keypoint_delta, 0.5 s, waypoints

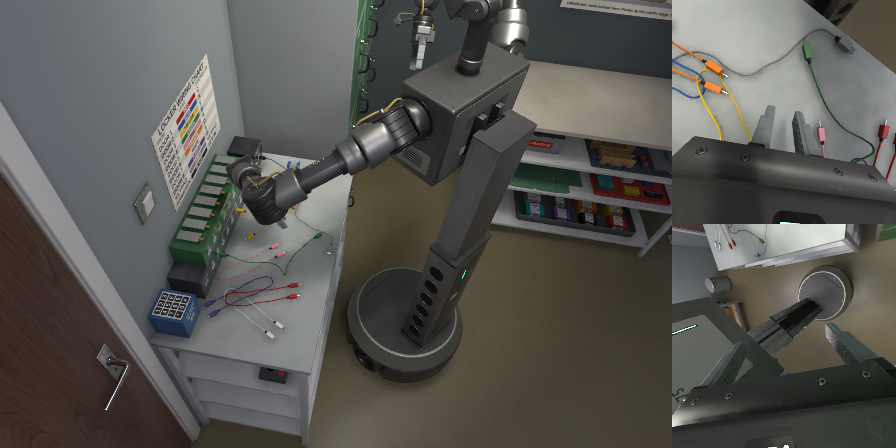R 309 868 1414, -8 83 -55, 3 55 83, 110. L -129 1269 1043, 39 92 8, 19 1 -98, 26. Base. Camera 1348, 3 77 63, 100 -5 0

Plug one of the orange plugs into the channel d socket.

R501501500499499501499499501 L500502531425505436506505412 B500500500
